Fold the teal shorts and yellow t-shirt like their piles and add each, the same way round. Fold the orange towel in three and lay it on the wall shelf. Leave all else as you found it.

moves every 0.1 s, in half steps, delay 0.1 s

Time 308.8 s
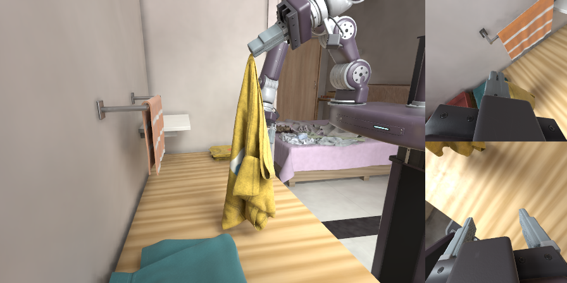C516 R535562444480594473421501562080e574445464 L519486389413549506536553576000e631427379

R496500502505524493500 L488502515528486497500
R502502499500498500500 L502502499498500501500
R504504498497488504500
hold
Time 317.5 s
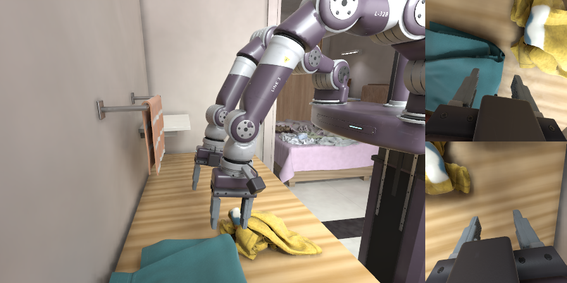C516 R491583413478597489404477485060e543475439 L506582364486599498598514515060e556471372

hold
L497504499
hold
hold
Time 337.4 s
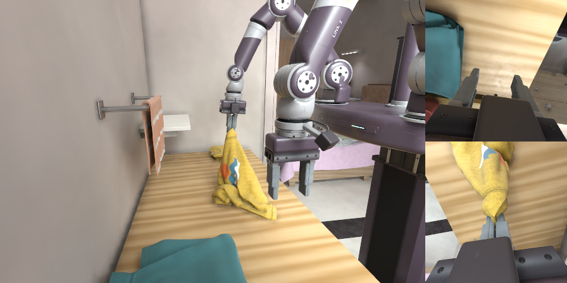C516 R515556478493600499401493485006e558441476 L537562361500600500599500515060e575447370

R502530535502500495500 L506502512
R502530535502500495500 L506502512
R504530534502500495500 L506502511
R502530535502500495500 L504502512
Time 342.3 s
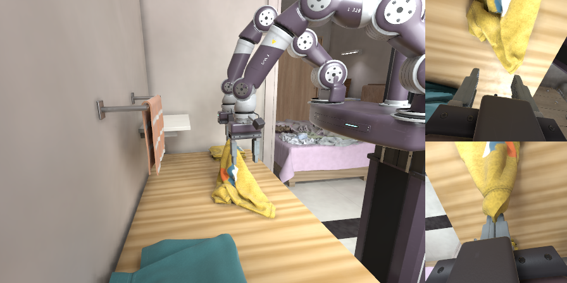C516 R515567491500600500401500485005e549450487 L522567427500600500599500515060e565459411

R508502467 B501485499
R508502469 B500485499
R508502471 B500485499
R508502471 B501486500
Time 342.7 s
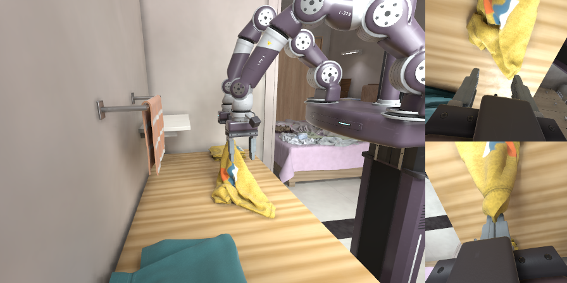C516 R515567491500600500401500485005e548449490 L520567434500600500599500514060e564459418

R505500475 B501488500
R505500475 B500489500
R505502479 B500491500
R506502486 B500493499
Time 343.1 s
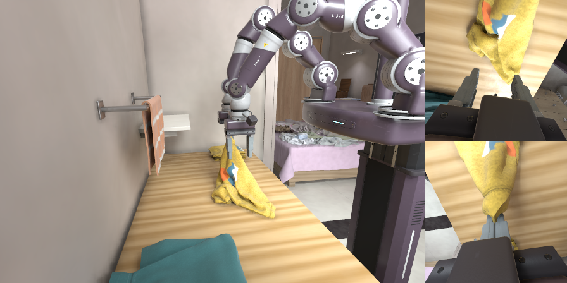C516 R515567490500600500401500485005e548449491 L519567439500600500599500514060e563459423

R504502491 B500495499
hold
hold
hold
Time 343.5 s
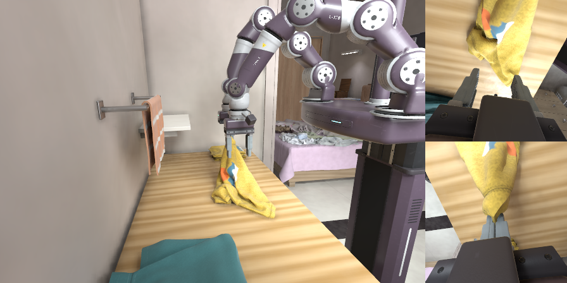C516 R515567491500600500401500485005e548449492 L519567441500600500599500514060e562459424

hold
hold
L484520495500502500494
L465540489500506500500
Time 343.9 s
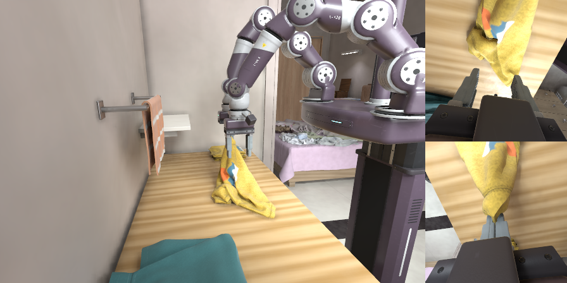C516 R515567491500600500401500485005e548449492 L518568440500600500599500514060e561460424

L458548488500506500500
L456548489501506502500
L458548488501506502500
L458548488501506502500
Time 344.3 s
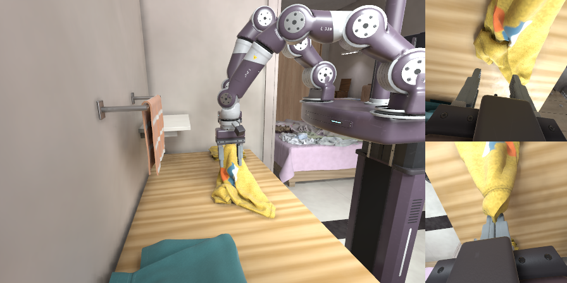C516 R515567491500600500401500485005e548449492 L508579437501600500600499509054e554472423

R502500499 L458548488501506502500
L460544489499506503500
L476528492
hold
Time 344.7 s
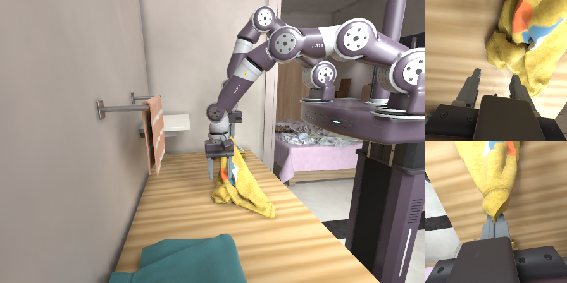C516 R515567491500600500401500485005e548449492 L501587435501600499600499505054e549483422

L500502500501500502500
hold
hold
L499514498
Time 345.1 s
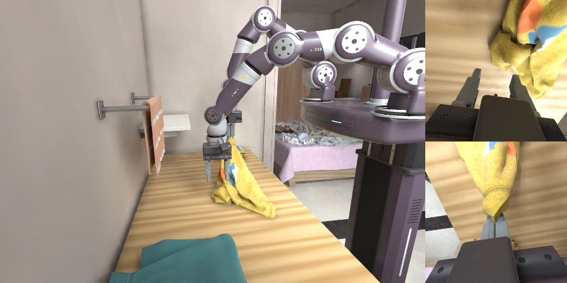C516 R515567491500600500401500485005e548449492 L500587435500600500600500505054e549483422

L499526498
L498532496
L496530497501500502500
L496530497
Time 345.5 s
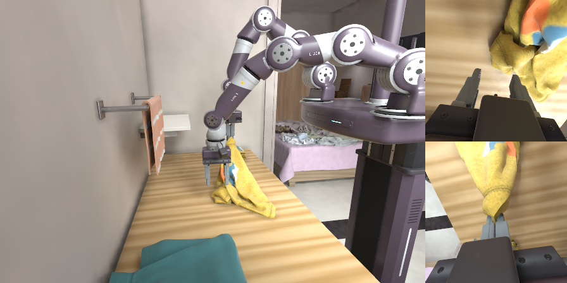C516 R515567491500600500401500485005e548449492 L499592435500600500600500505054e548489422

L498532496
L501538497
L500542500
L502544499
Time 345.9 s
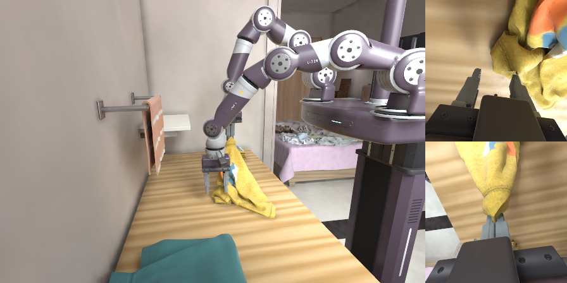C516 R515567491500600500401500485005e548449492 L499600434500600500600500505054e547496422

L502542499
L502526499
hold
hold
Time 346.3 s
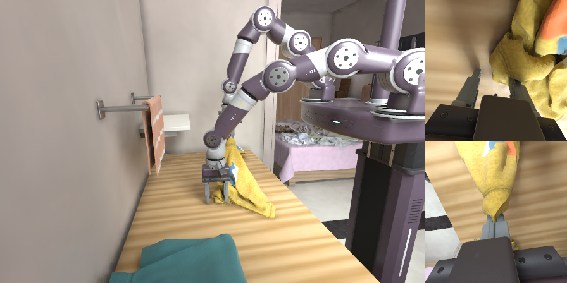C516 R515567491500600500401500485005e548449492 L499607434500600500600500505054e547501422

hold
hold
L502504499
L503506501
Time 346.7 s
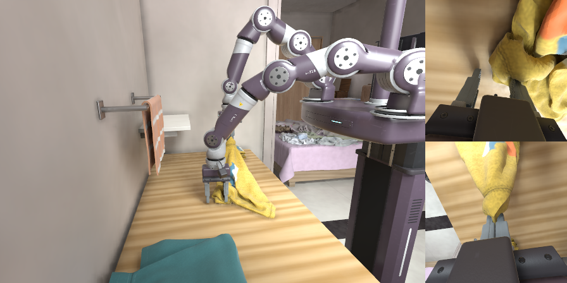C516 R515567491500600500401500485005e548449492 L499607434500600500600500505054e547501422

hold
L500504500
hold
L502504499
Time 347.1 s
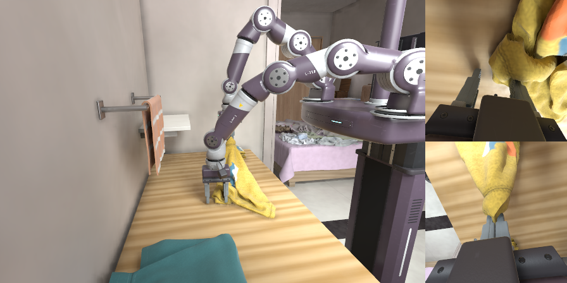C516 R515567491500600500401500485005e548449492 L499607434500600500600500505054e547502422

L502504499
L502506499
hold
hold
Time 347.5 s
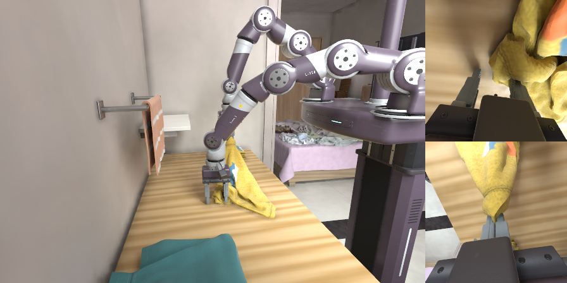C516 R515567491500600500401500485005e548449492 L499608434500600500600500505054e546502422

L502506499
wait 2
L503506501499500503460
L503506501499500503460
L502506499500500500460
L502506499500500500491
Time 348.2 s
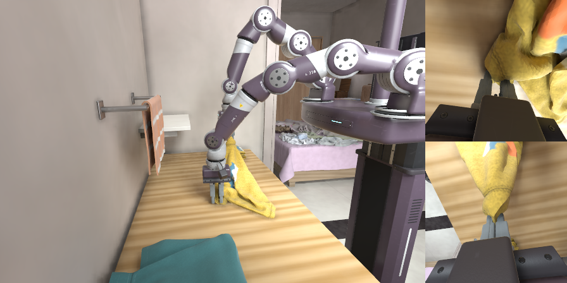C516 R515567491500600500401500485005e548449492 L499608434500600500600500505010e547502422

L504508498500500500495
L504508498500500500495
L502506499
hold
hold
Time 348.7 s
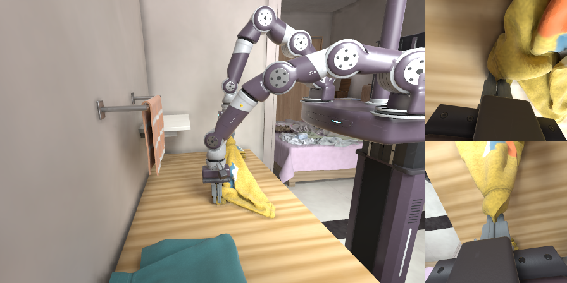C516 R515567491500600500401500485005e548449492 L499608434500600500600500505007e547502422

L504508498
L504508500
L504506500
hold
L504508500
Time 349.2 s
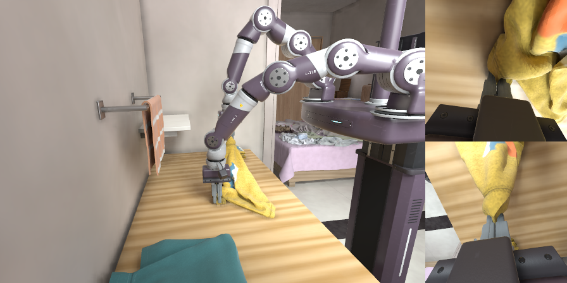C516 R515567491500600500401500485005e548449492 L499608435500600500600500505007e547502422

L506508499
hold
hold
hold
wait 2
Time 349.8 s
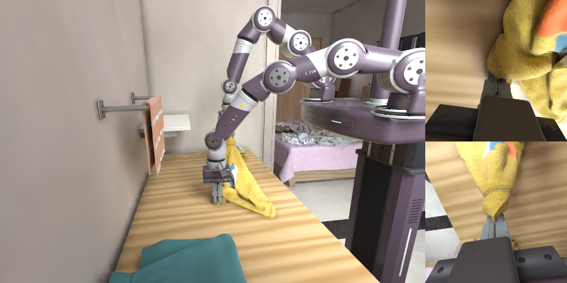C516 R515567491500600500401500485005e548449492 L499608435499600500600501505007e547502422

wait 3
R500496496499500503500 L508484494499496503500
R497492490500500504500 L511462487500494504500
R498490488501500506500 L510450486500494504500
R498490488499500507500 L510448486502494504500
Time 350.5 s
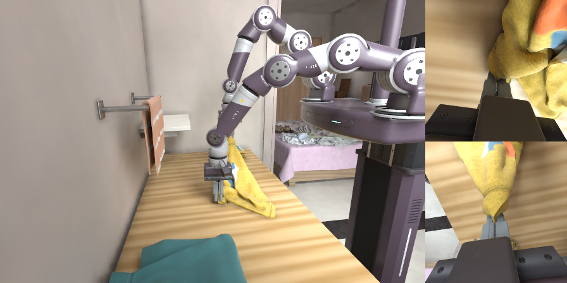C516 R515566489498600500401498485005e549447491 L500602433497600501600503508007e548492421

R497490490498500505500 L510448488502494504500
R497490490498500505500 L510448488500492504500
R497490490501500506500 L509448486500492504500
R496488488501500506500 L510448486500494504500
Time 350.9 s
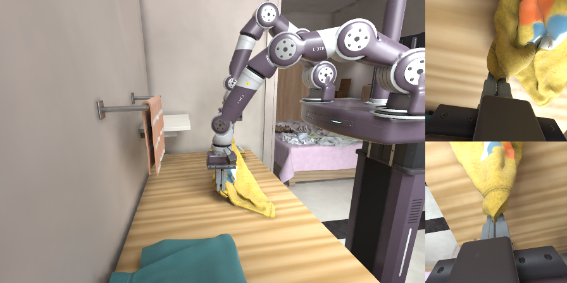C516 R514563487493600499401493485005e551445490 L502591430493600501599507513007e550480419

R495482487499502507500 L510450479501498506500
R495476487497500508500 L511452474501500506500
R494472485497500508500 L512452471499500507500
R494472485497500508500 L512452471500500509500
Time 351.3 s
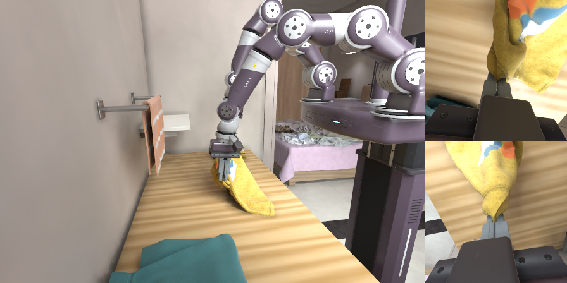C516 R512559484488599499402488485005e555442489 L504579425488599502598512515007e555468415

R493472486497500508500 L513454473500500509500
R494474485497500508500 L513454473499500507500
R494474485497500508500 L510454472499500507500
R493472486498500510500 L510452472499500507500
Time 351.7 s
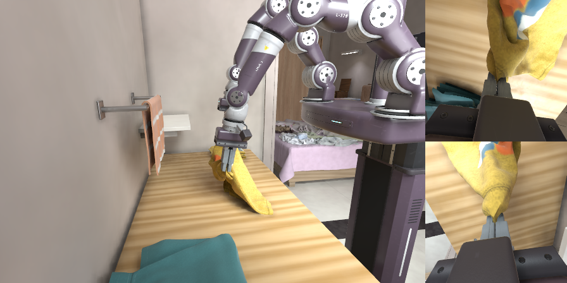C516 R511552481482598497403482485005e559438488 L507569419481598502597518515007e561457411

R493472486498500510500 L512454471499500507500
R495472487497500508500 L512454471499500507500
R495474487497502508500 L513454473499500507500
R493474486497500508500 L513454473500500509500
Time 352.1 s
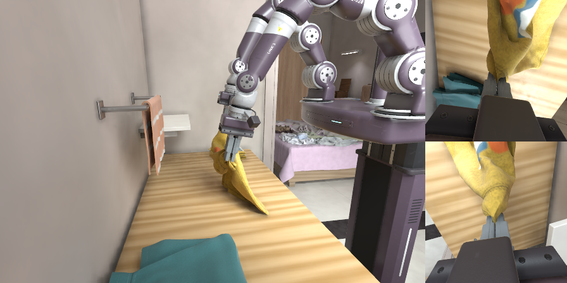C516 R509546478476597495404475486005e564434487 L509558413475597502596524515007e568448407

R493472486497500508500 L512454471500500509500
R494472485498500510500 L510454472497500508500
R494466485498500513500 L509450473498500510500
R494460485495500512500 L509448473498498513500
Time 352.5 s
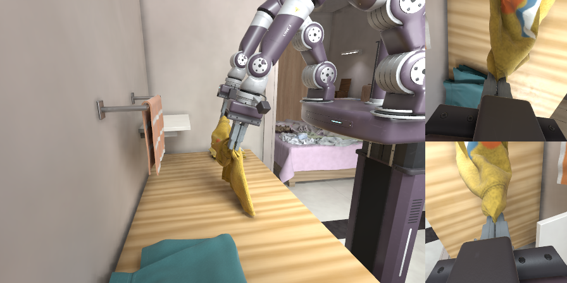C516 R507539475469595494406469486005e570431487 L512547407469595501594531514007e577440403

R497458486495498512500 L508446471496498513500
R497458486496498513500 L506446472495500512500
R495456487496500513500 L506446472495500512500
R495458487495500512500 L506446472497498511500
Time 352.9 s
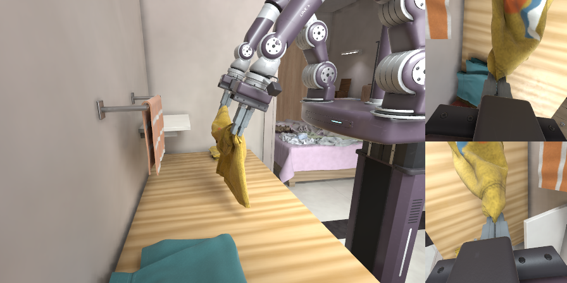C516 R506529472460591491410459486005e577427488 L513535401459591498590540514007e588434401

R494458485495498512500 L506446472498498513500
R494456485496498513500 L506446472496498513500
R494456485496498513500 L508446471496498513500
R495458487496500513500 L508446471495500512500
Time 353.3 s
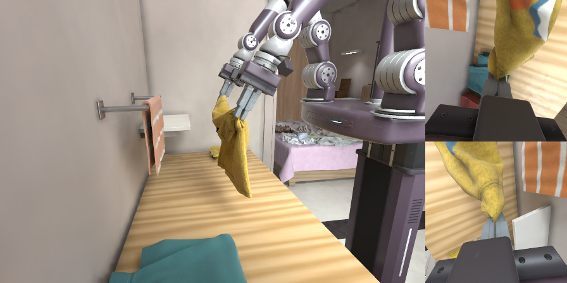C516 R505519469452587487414451487005e584424489 L514522395451587496586549514007e598429400

R495458487496500513500 L506446472495500512500
R497460486497498511500 L505450475497498511500
R500476491 L505470484499498507500
R498492496499500503500 L502492495499500503500
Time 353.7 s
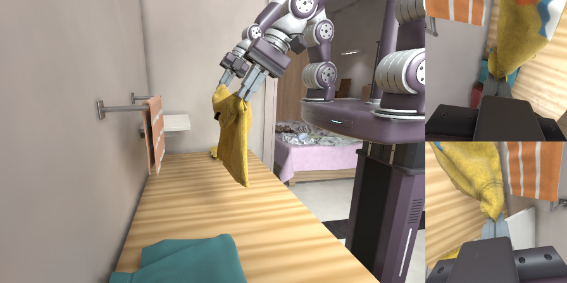C516 R504509466445582485418443488005e590423490 L516510389443582493581557513007e606426399

R497502499
hold
hold
R503502501
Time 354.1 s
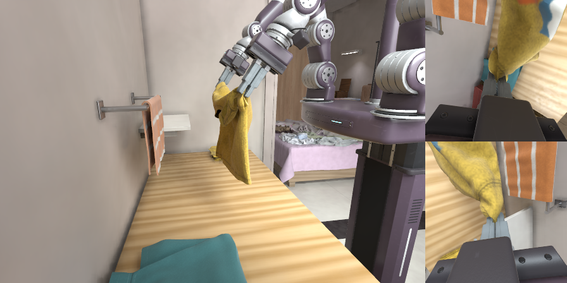C516 R504509465445582485419443488005e590423489 L516510389443582493581557512007e606426399

L502502499
R501502502
hold
hold
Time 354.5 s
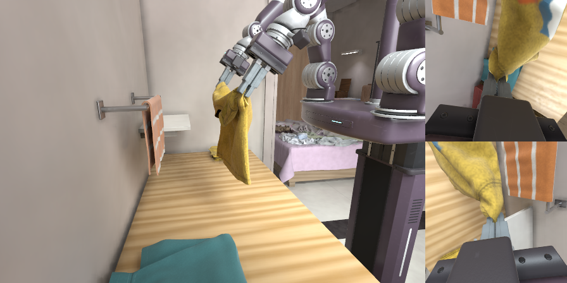C516 R504509466445582485419443488005e590423490 L516510389443582493581557512007e606426399

hold
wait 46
R491518500 L492516497
R482532500 L482530496
R478538500501500502500 L477538494
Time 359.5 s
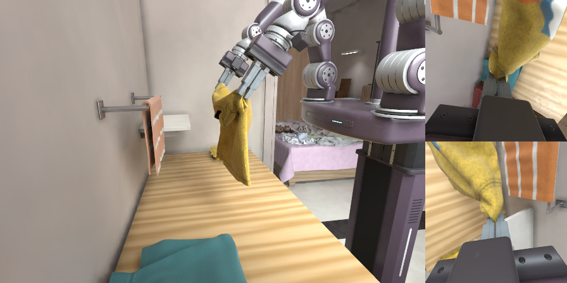C516 R502513466445582485419443488005e586424489 L514513388443582493581557513007e603427399

R478536500 L477536494
R479536499 L479534495
R479536499 L481534494
R478536500 L479536495
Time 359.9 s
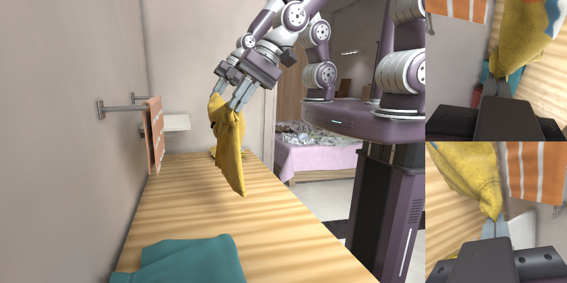C516 R497520465445582485419443488005e578427487 L509521387444582493581557512007e595430398

R478536500501502502500 L479536495
R479534499 L479534495
R480534501 L479532495499500503500
R480536501 L481534494
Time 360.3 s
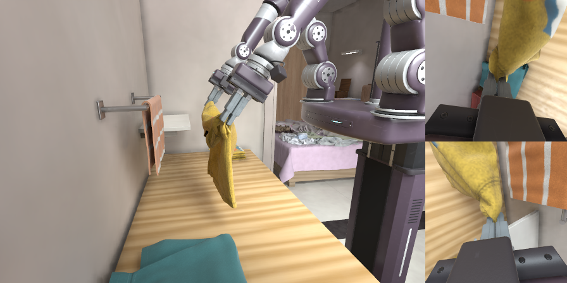C516 R491528465444582486419443488005e570431485 L503528386443582493581557512007e587434397

R480534501 L481534494
R487520500 L489520497
R498508501 L497506499
hold
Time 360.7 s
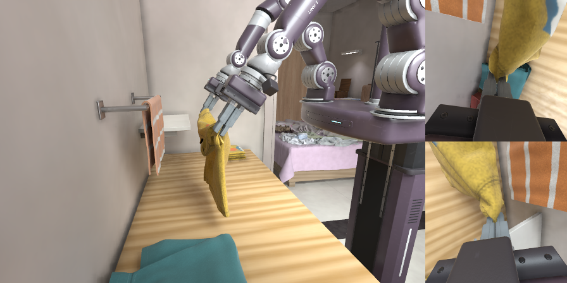C516 R488532465444582486419443488005e566434484 L500532385443582493581558512007e583437396

hold
hold
hold
hold
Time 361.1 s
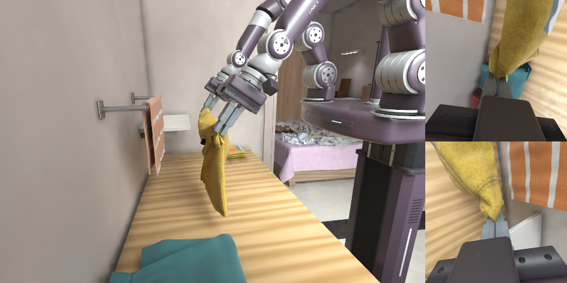C516 R488532465444582486419443488005e566434484 L500532385443582493581558512007e583437396

R500500500 L503502501
hold
hold
R502502499
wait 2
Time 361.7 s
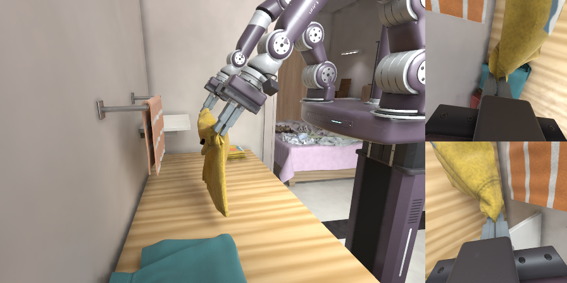C516 R488532465444582486419443488005e566434484 L501532385443582493581558512007e583437396

R501502502 L502502499
R501502506501500502500 L502502495
R501502511 L504502491498498501500
R501502511 L503500489
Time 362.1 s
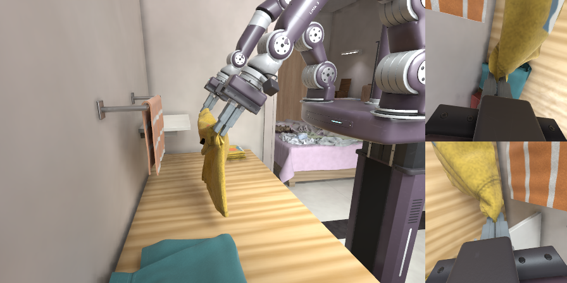C516 R488532466444582487419442488005e566434484 L501532384443582492581558513007e583437396

R501502511 L503502489497498499500
R499502512500502500500 L503502489
R499502512 L503502489
R499502512503500501500 L503500489
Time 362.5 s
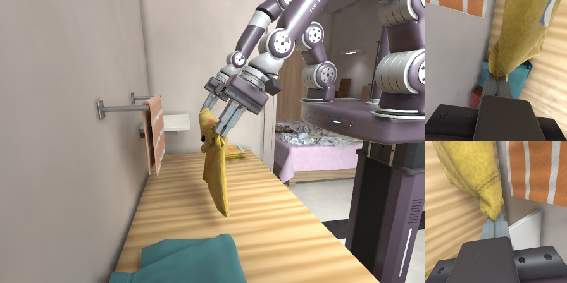C516 R488532468444582488419443488005e565434485 L501532381443582491581558513007e583437395

R500500513 L503502489497500499500
R502500512 L503502489
R501502511 L503502489498498501500
R499502512500502500500 L503500489
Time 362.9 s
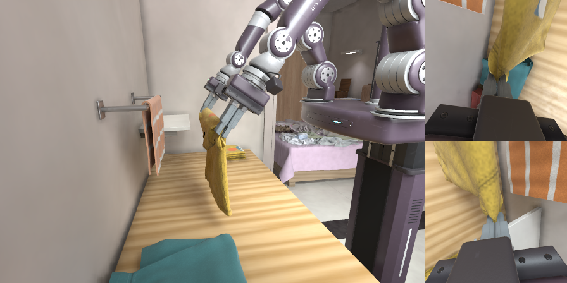C516 R488532471444582489419442487005e565434486 L501532379443582490581557512007e583437394

R499502512 L503500489
R499502512501500502500 L503502489499498498500
R501502511501500502500 L503502489
R502500508 L503502494498500501500
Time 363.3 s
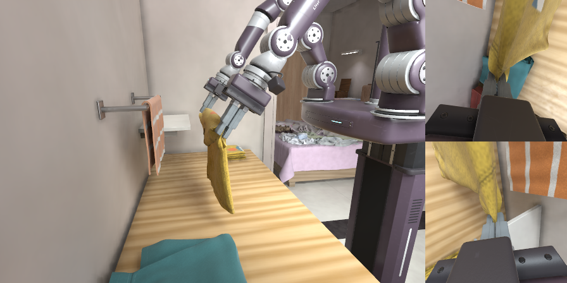C516 R487532473443582490419442487005e565434487 L502532377444582489581557513007e583437394

R503500501 L503500501500500500500
L501500502500500500500
R500502500 L500502500
hold
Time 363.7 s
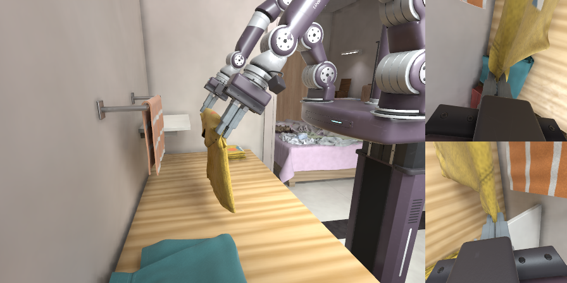C516 R487532473443582490419442488005e565434487 L502532377444582488581557512007e583437394

hold
hold
hold
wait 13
R486506507501500502500 L486508507502500504500
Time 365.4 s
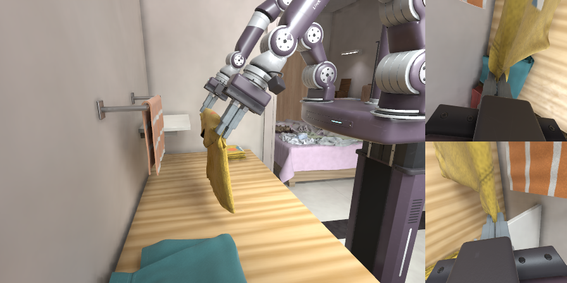C516 R487532472443582490419442488005e565434487 L502532377444582488581557512007e583437394

R469512514502502504500 L469514514501502506500
R461516516501502506500 L460516519501502506500
R462516518501502506500 L460516519502502504500
R462514518501502506500 L465516518503502505500
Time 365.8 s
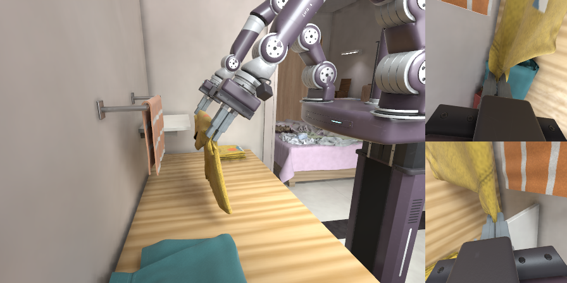C516 R480535475441580491421440488005e560438487 L494535380441580490580559512007e577441394

R464514517501502506500 L465516518501502506500
R464514517501502506500 L463516519501502506500
R462514518501502506500e486514503 L463514519501502506500e464512505
R463514519501502506500e476524506 L464514521501502506500e466514504
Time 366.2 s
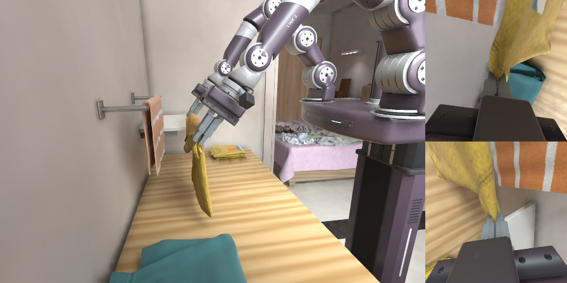C516 R470538479438578492423437489005e554443488 L484538385438578493577563511007e570445395

R464516517501502506500e475524504 L465518518501502506500e471522504
R469522509501502506500e474526502 L467522510501500506500e473526500
R473524500501500506500 L471526501501500506500e474528498
R474528498501500506500 L474530498499500507500e473528496
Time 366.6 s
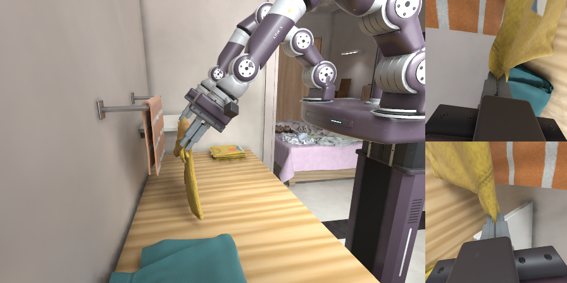C516 R463542480435576493425435489005e548449489 L477542386435576493575565511007e564451395

R476528497 L478528496e476526497
R488528499499500503500 L488528499e480522497
R502528499 L500528500e487518498
R507528501500500500500 L507528501500500500500e490516498
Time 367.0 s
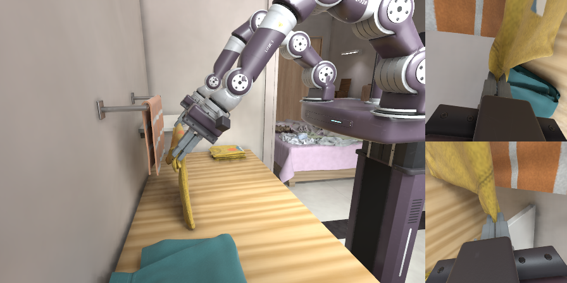C516 R460548480434575493426434489005e544454488 L474548386434575493574567511007e560455395

R510528502501500497500 L511530499501500497500e493514499
R520530503500500496500 L519532501500500496500e494512501
R531534504500500496500 L531534504502500495500e497506499
R539534505502500495500 L539534507501500493500e501502502
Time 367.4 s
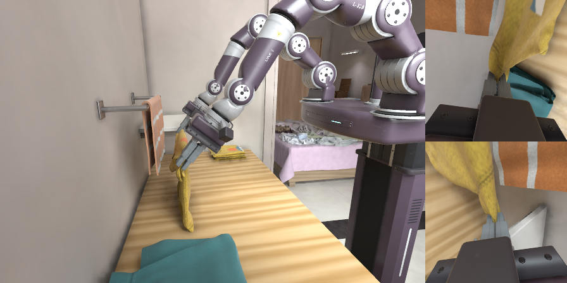C516 R464555480436577493424436488005e543456488 L478555387436577494576564511007e558458395

R541534506501500493500 L541534506501500493500e500504500
R539534507501500493500 L539534505501500493500e499506503
R538534507501500493500 L539536505501500493500e499506498
R539536507501500493500 L539534505501500493500e497508499
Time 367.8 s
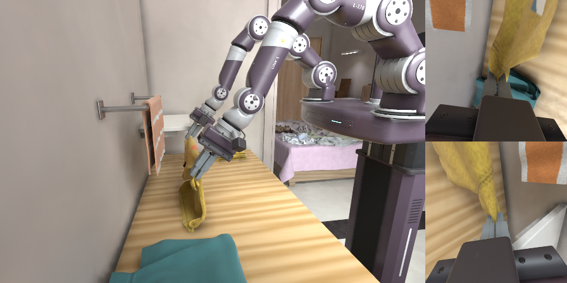C516 R473564481441581494420441488005e542458488 L487564388441581494580559512007e558459395

R539534505501500493500 L539534505501500493500e497508499
R539534505501500493500 L539534505501500493500e498508501
R539534507501500493500 L539534507501500493500e497510499
R539536507503500492500 L539534507501500493500e496510500
